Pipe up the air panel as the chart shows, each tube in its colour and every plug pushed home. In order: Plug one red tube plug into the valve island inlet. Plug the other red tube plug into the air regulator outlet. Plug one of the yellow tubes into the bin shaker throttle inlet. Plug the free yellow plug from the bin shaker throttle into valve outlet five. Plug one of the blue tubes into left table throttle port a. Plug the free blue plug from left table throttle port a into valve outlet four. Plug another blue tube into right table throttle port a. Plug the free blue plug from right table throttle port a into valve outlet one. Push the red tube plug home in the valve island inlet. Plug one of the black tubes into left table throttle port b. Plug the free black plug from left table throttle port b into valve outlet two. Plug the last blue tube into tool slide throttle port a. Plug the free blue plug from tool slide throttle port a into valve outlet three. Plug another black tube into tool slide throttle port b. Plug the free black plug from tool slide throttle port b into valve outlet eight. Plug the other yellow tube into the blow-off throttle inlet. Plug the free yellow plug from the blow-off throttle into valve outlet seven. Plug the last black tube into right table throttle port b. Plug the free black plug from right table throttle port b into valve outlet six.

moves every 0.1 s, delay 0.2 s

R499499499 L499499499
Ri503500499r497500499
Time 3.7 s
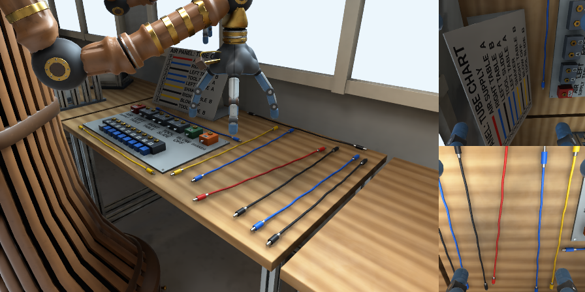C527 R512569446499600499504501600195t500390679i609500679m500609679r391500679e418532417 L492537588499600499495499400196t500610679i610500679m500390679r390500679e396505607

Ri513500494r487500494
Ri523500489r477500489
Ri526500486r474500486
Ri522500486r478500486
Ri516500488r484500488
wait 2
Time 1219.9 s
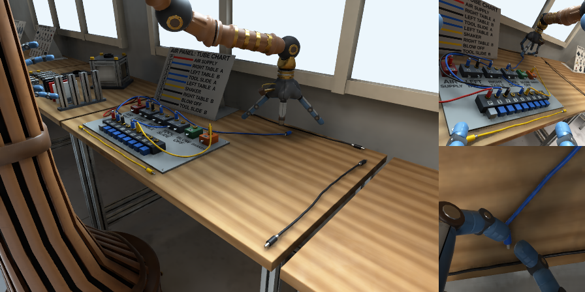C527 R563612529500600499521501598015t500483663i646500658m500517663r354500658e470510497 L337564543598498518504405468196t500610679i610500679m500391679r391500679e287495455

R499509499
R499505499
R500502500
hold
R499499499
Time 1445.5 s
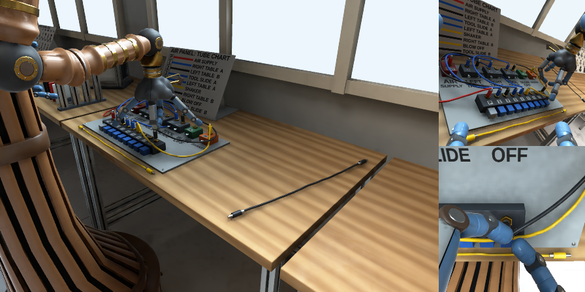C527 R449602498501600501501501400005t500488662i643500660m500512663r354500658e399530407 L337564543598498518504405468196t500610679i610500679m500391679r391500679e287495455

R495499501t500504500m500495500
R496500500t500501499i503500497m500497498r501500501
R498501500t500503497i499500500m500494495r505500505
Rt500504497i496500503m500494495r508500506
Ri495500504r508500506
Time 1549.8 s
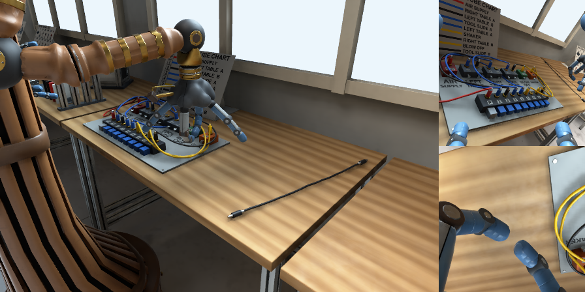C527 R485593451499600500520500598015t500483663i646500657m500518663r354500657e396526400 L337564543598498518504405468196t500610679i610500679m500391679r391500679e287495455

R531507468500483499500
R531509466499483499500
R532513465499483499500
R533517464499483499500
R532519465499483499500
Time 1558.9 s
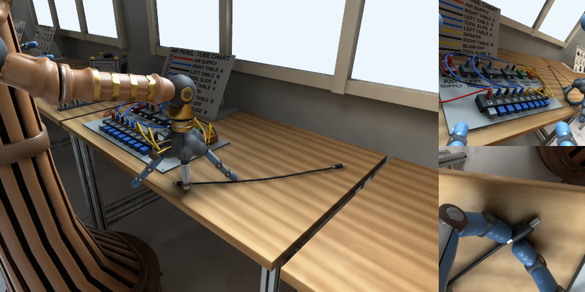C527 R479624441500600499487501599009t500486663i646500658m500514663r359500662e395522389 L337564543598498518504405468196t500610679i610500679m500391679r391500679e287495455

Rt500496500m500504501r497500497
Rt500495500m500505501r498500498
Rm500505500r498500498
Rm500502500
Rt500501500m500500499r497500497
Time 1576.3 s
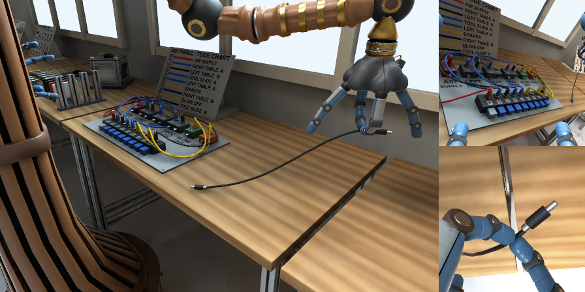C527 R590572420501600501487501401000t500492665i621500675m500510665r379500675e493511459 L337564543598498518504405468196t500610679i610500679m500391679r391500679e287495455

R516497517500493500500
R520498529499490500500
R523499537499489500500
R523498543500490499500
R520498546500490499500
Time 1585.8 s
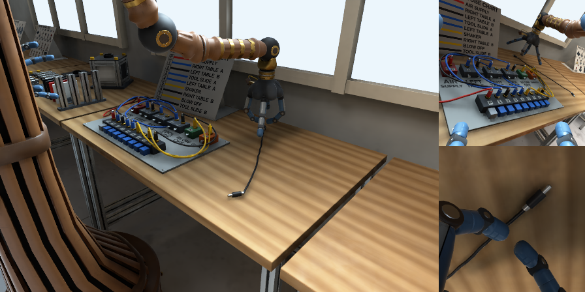C527 R546612534500600501598500479017t500482663i646500657m500518663r355500659e459523481 L337564543598498518504405468196t500610679i610500679m500391679r391500679e287495455

R494491483499483500500
R494490480500483501500
R494491477500483501500
R493493474500484500500
R491494471500484500500
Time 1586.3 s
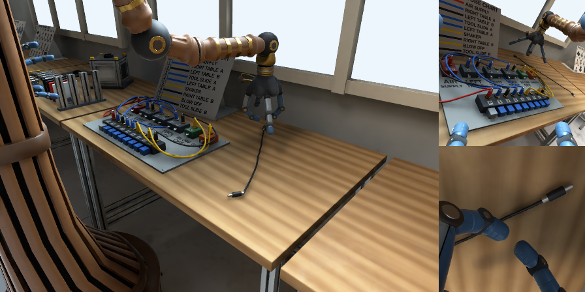C527 R544607527500600500600500509017t500482663i646500657m500518663r355500659e455527474 L337564544598498518504405468196t500610679i610500679m500391679r391500679e287495455

R490495467500484501500
R490496465499483501500
R490497463499483500500
R490497462500484500500
R491498468500488500500
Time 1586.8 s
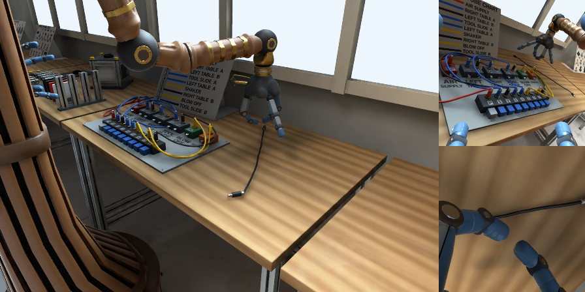C527 R539604511500600500592500540017t500482663i646500657m500518663r355500659e448532462 L337564543598498518504405468196t500610679i610500679m500391679r391500679e287495455

R493499477500492501500
R496500489499496501500
hold
hold
R500500500
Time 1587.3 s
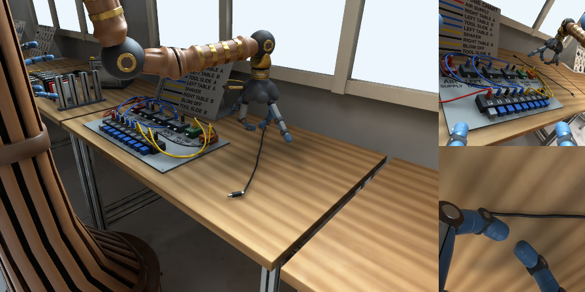C527 R535603496499600500581500558017t500482663i646500657m500518663r355500659e441535453 L337564543598498518504405468196t500610679i610500679m500391679r391500679e287495455

hold
hold
R498499495500496500500
R496499490500491500500
R495500485500487500500
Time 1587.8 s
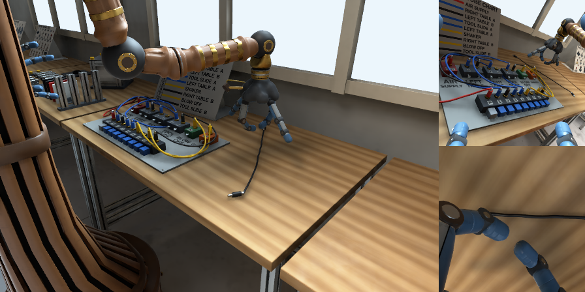C527 R535603496499600500581501558017t500482663i646500657m500518663r355500659e441535453 L337564543598498518504405468196t500610679i610500679m500391679r391500679e287495455

R495500482500484500500
R495500479500483500500
R495500479500482500500
R494500480500482500500
R494500480500483500500
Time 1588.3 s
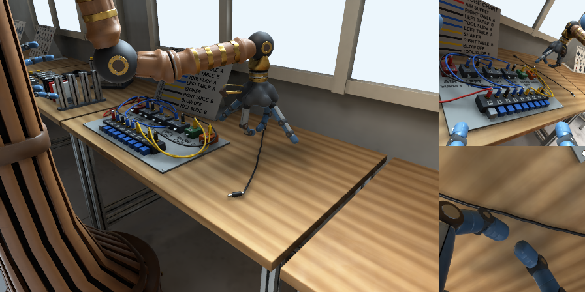C527 R533603487499600500562501579017t500482663i646500657m500518663r355500659e438536448 L337564543598498518504405468196t500610679i610500679m500391679r391500679e287495455

R495500481500483500500
R496500482500482500500
R496500482500482500500
R495501481500483500500
R495501480500483500500
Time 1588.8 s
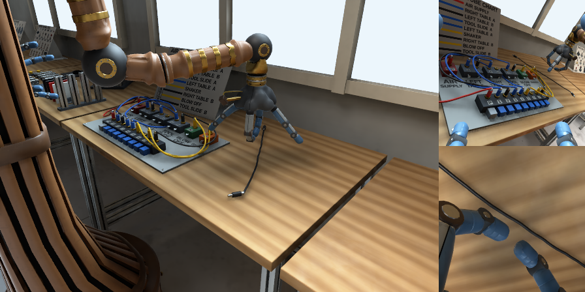C527 R530603477500600500531500595017t500482663i646500657m500518663r355500659e433537443 L337564543598498518504405468196t500610679i610500679m500391679r391500679e287495455

R496500480500483500500
R495501481499483500500
R495501482499483500500
R496500482500483500500
R496500482500482500500
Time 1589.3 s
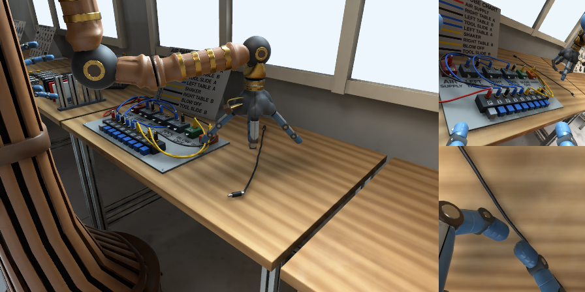C527 R528604466500600499498501600017t500482663i646500657m500518663r355500659e428537438 L337564543598498518504405468196t500610679i610500679m500391679r391500679e287495455

R496500483500482500500
R496501482500483500500
R495502481500483500500
R495502482500483500500
R496502483499483500500e495499489
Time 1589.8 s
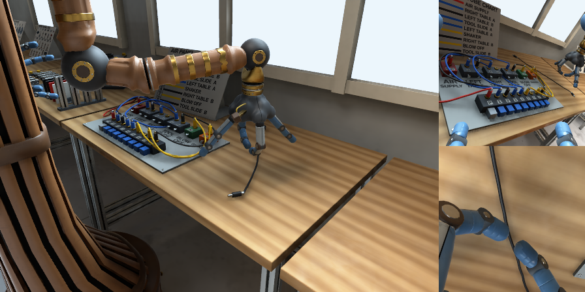C527 R526604456500600500465500594017t500482663i646500657m500518663r355500659e425537434 L337564543598498518504405468196t500610679i610500679m500391679r391500679e287495455

R497504483499484500500
R497506483500484500500
R496508483500484500500
R496509484500483500500
R496511484500483499500
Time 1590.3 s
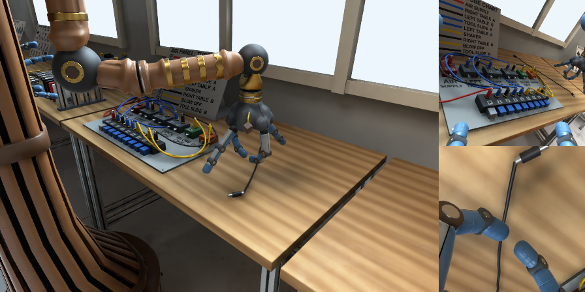C527 R524607447500600499437500578017t500482663i646500657m500518663r355500659e422537429 L337564543598498518504405468196t500610679i610500679m500391679r391500679e287495455

R496512484500484499500
R496514484500484500500
R497514484500484500500
R498513485500484500500
R498510489499487500500
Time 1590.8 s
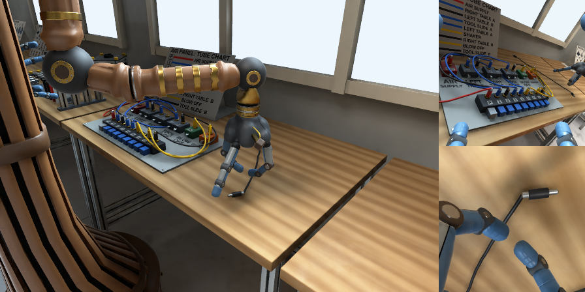C527 R522614438500600500416500554017t500482663i646500657m500518663r355500659e419536425 L337564543598498518504405468196t500610679i610500679m500391679r391500679e287495455

R499507492499492499500
R499503497500496499500
hold
hold
R500500500
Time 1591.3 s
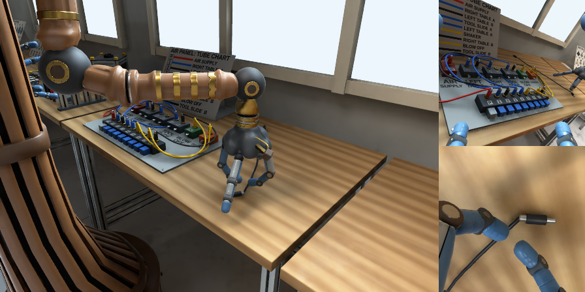C527 R521618433501600500408501538017t500482663i646500657m500518663r355500659e418536423 L337564543598498518504405468196t500610679i610500679m500391679r391500679e287495455

hold
hold
R500500501
R501500502
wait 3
R500502500
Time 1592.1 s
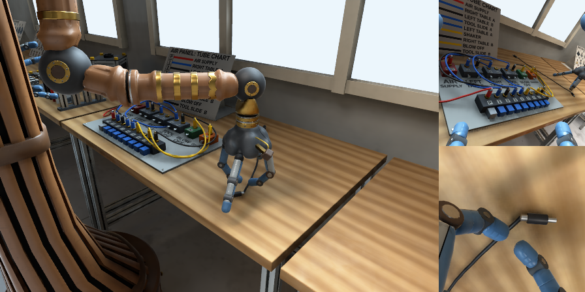C527 R521618434501600500408501538017t500482663i646500657m500518663r355500659e418536423 L337564543598498518504405468196t500610679i610500679m500391679r391500679e287495455

R501504500
R502506499
R502506499
R501506500
R501506500
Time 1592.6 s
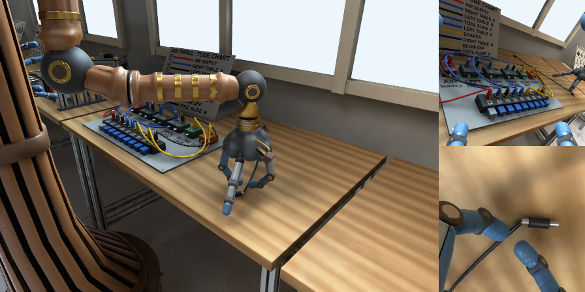C527 R522620433501600500408501538017t500482663i646500657m500518663r355500659e419536424 L337564543598498518504405468196t500610679i610500679m500391679r391500679e287495455

R501505500
R500504500
R500503500
R500503501
R500502501
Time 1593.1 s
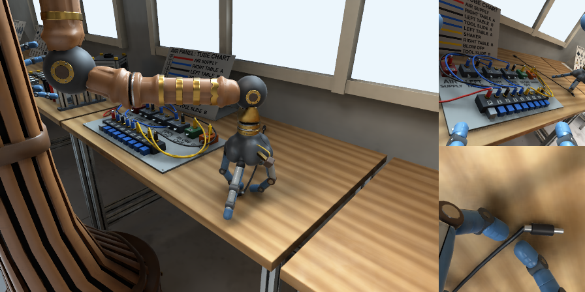C527 R522623433501600500408501538017t500482663i646500657m500518663r355500659e419536425 L337564543598498518504405468196t500610679i610500679m500391679r391500679e287495455

hold
R500500500
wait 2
Rt500503500m500497500
Rt500505500m500495500
Rt500505500
Rt500505500m500495500
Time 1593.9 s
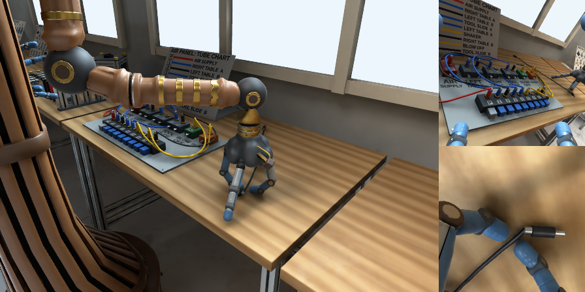C527 R522624433501600500408501538014t500483663i646500657m500517663r355500659e420536425 L337564543598498518504405468196t500610679i610500679m500391679r391500679e287495455

Rt500505500m500495500
Rt500505500m500495500
Rt500505500m500495500
Rt500505500m501494500
Rt500506499m501492500
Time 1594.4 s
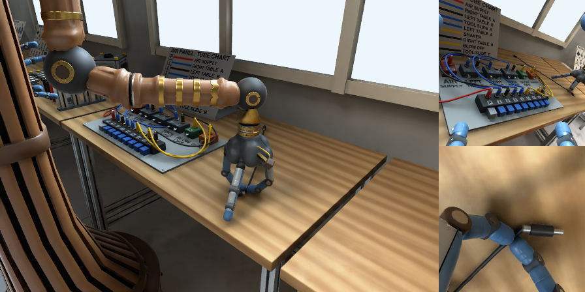C527 R522624433501600500408501538001t500490664i646500657m499511664r355500659e420536425 L337564543598498518504405468196t500610679i610500679m500391679r391500679e287495455

Rt500503497i499500501m501495496r499500499
Rt500507494i494500505m501491492r502500502
Ri492500506m501490492r506500505
Ri492500506r508500507
Ri492500506r508500506
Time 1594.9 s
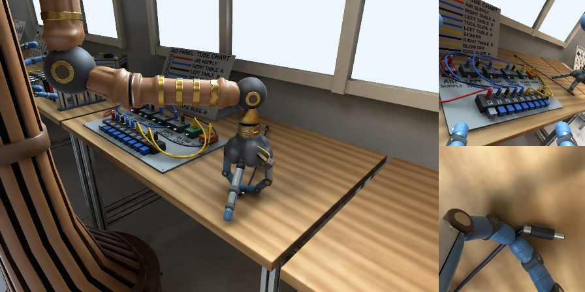C527 R522624433501600500408501538000t500491665i643500660m500510665r357500660e420536425 L337564543598498518504405468196t500610679i610500679m500391679r391500679e287495455

Ri492500506r505500504
Ri492500505r503500502
Ri492500505r505500503
R499498500i492500505r503500502
R500497500r504500503
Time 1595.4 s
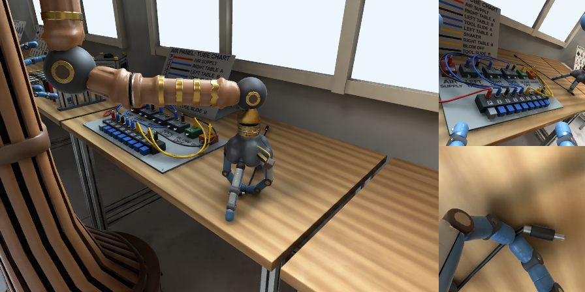C527 R522623433501600499408501538000t500491665i632500668m500510666r366500668e420536425 L337564543598498518504405468196t500610679i610500679m500391679r391500679e287495455

R500495500i493500504r505500503
R500492501i493500504r503500502
R500489501r500500499
R500488500r501500500
R499487500r502500501
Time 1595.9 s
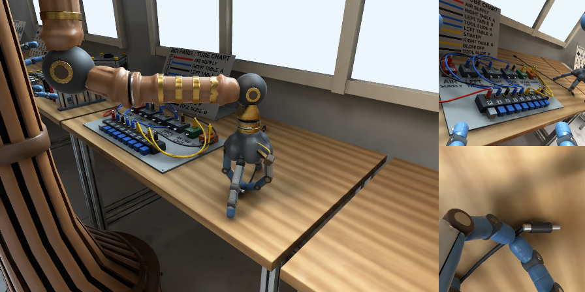C527 R522621433501600499408501538000t500491665i623500673m500510666r372500672e419536424 L337564543598498518504405468196t500610679i610500679m500391679r391500679e287495455

R499486500r506500503
R498485499
R498484498
R497482498r503500501
R497482497
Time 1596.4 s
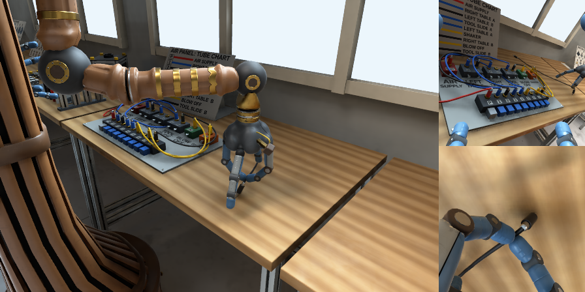C527 R522613432501600500408501538000t500491665i621500674m500510666r377500673e418536423 L337564543598498518504405468196t500610679i610500679m500391679r391500679e287495455

R497486497
R498490498
R499494500
hold
hold
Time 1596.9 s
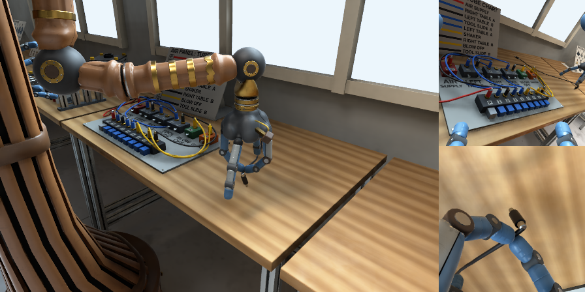C527 R520605431501600499408501538000t500491665i621500674m500510666r379500674e416536421 L337564543598498518504405468196t500610679i610500679m500391679r391500679e287495455

hold
hold
hold
hold
hold
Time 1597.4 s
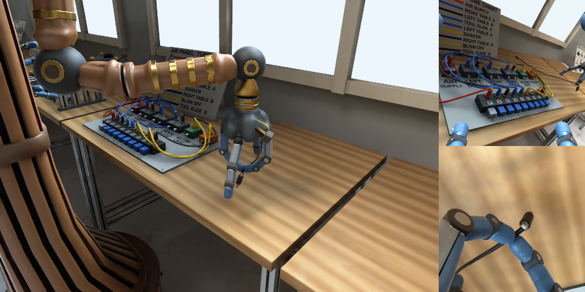C527 R520605431501600500408501538000t500491665i621500674m500510666r379500674e416536421 L337564543598498518504405468196t500610679i610500679m500391679r391500679e287495455

hold
hold
hold
hold
hold
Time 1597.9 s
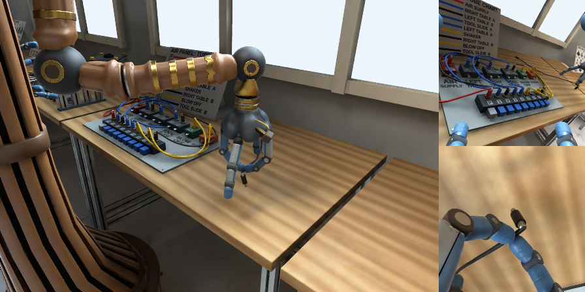C527 R520605431501600500408501538000t500491665i621500674m500510666r379500674e416536421 L337564543598498518504405468196t500610679i610500679m500391679r391500679e287495455

hold
hold
hold
hold
hold
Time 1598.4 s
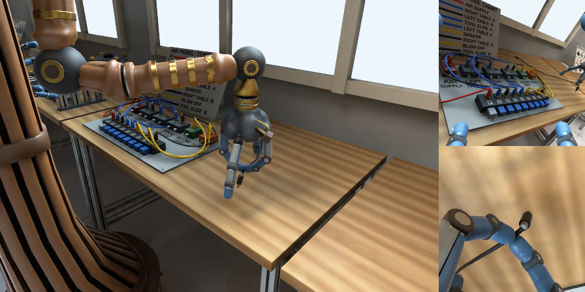C527 R520605431501600500408501538000t500491665i621500674m500510666r379500674e416536421 L337564543598498518504405468196t500610679i610500679m500391679r391500679e287495455

hold
hold
hold
hold
hold
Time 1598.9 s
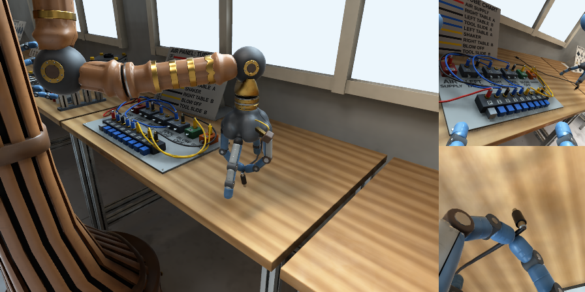C527 R520605431501600500408501538000t500491665i621500674m500510666r379500674e416536421 L337564543598498518504405468196t500610679i610500679m500391679r391500679e287495455

hold
hold
hold
hold
hold
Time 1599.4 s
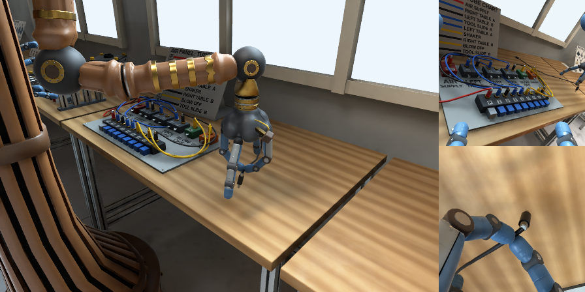C527 R520605431501600500408501538000t500491665i621500674m500510666r379500674e416536421 L337564543598498518504405468196t500610679i610500679m500391679r391500679e287495455

hold
hold
hold
hold
hold
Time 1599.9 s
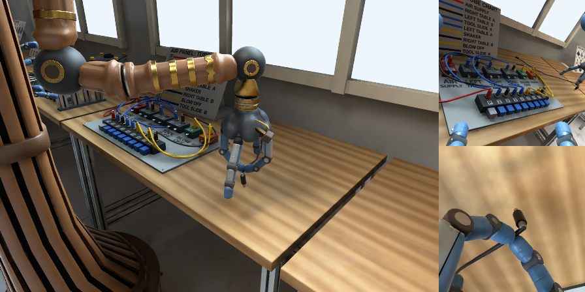C527 R520605431501600500408501538000t500491665i621500674m500510666r379500674e416536421 L337564543598498518504405468196t500610679i610500679m500391679r391500679e287495455

hold
hold
hold
hold
hold
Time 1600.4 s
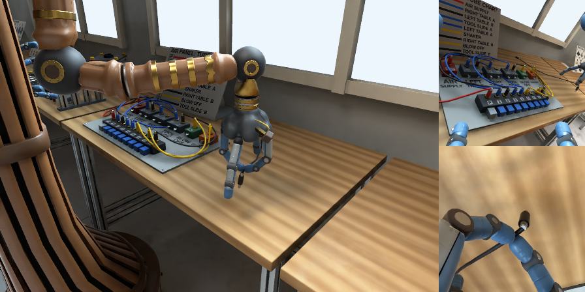C527 R520605431501600500408501538000t500491665i621500674m500510666r379500674e416536421 L337564543598498518504405468196t500610679i610500679m500391679r391500679e287495455

hold
hold
hold
hold
hold
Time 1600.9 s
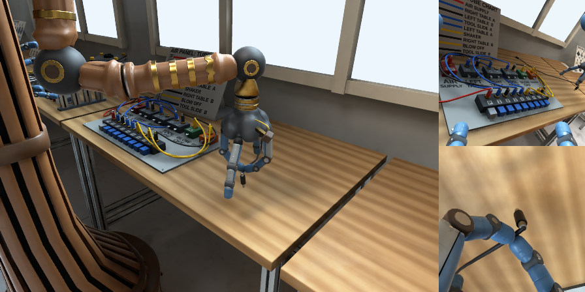C527 R520605431501600500408501538000t500491665i621500674m500510666r379500674e416536421 L337564543598498518504405468196t500610679i610500679m500391679r391500679e287495455

hold
hold
hold
hold
hold
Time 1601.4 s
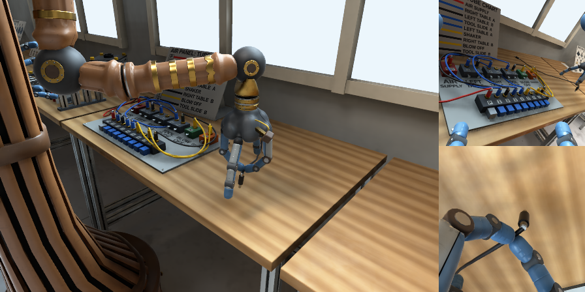C527 R520605431501600500408501538000t500491665i621500674m500510666r379500674e416536421 L337564543598498518504405468196t500610679i610500679m500391679r391500679e287495455

hold
hold
hold
hold
hold
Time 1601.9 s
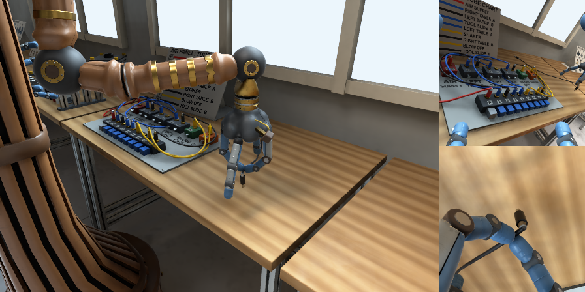C527 R520605431501600500408501538000t500491665i621500674m500510666r379500674e416536421 L337564543598498518504405468196t500610679i610500679m500391679r391500679e287495455

hold
hold
hold
hold
hold
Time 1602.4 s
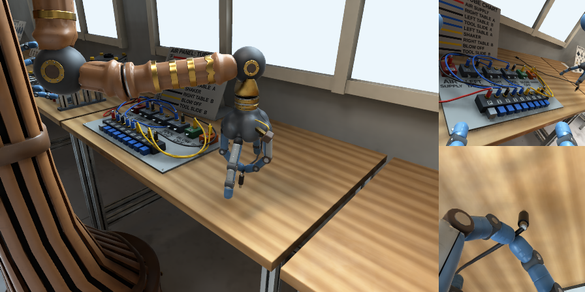C527 R520605431501600500408501538000t500491665i621500674m500510666r379500674e416536421 L337564543598498518504405468196t500610679i610500679m500391679r391500679e287495455

hold
hold
hold
hold
hold
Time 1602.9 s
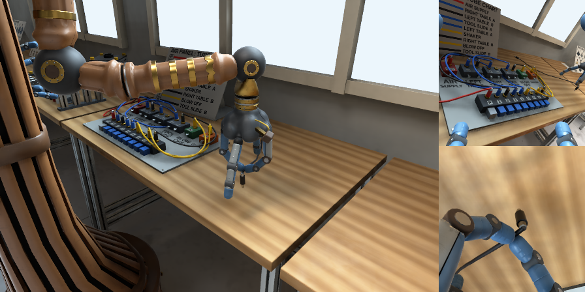C527 R520605431501600500408501538000t500491665i621500674m500510666r379500674e416536421 L337564543598498518504405468196t500610679i610500679m500391679r391500679e287495455

hold
hold
hold
hold
hold
